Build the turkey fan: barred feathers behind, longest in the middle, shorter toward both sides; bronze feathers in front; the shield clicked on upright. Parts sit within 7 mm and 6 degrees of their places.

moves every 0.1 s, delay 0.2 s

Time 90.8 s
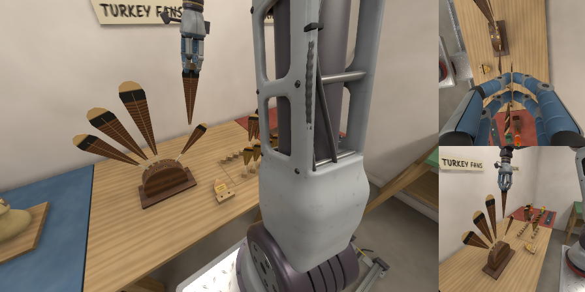C540 R476534387484598492460501592000t518495646i518506646m482507645r482496646e520479304

R475501475499495505500
R484503470498496504500
R496503469499497502500
R504505471
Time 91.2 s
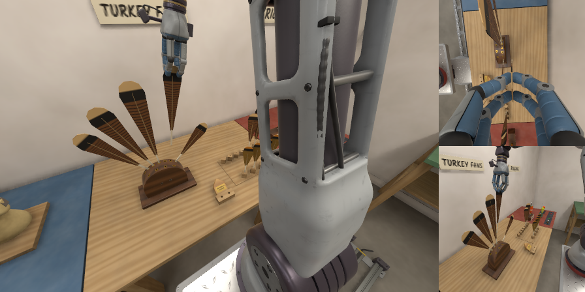C540 R464534377479597489453500588000t518495646i518506646m482507645r482496646e519477299

R507507479
R503509488
R499508495
R498505498
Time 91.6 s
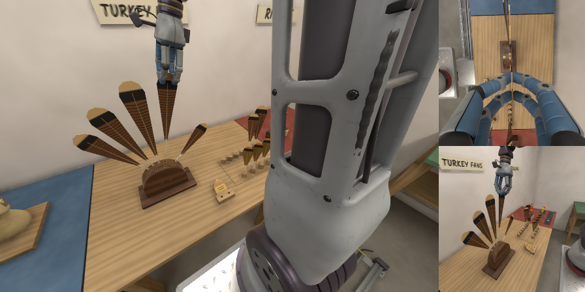C540 R464536365477597488450499587000t518495646i518506646m482507645r482496646e523474289

hold
R500500500
hold
hold
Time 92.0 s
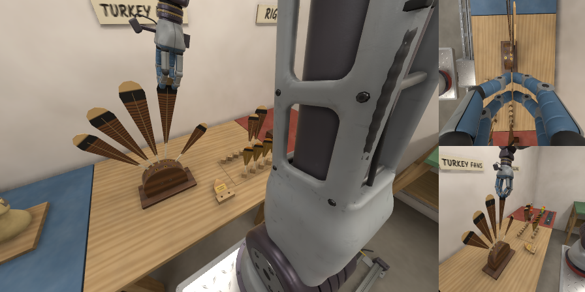C540 R463539364477597488450499587000t518495646i518506646m482507645r482496646e523474288

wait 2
R500502499
R499504498
R499504497
R500503497
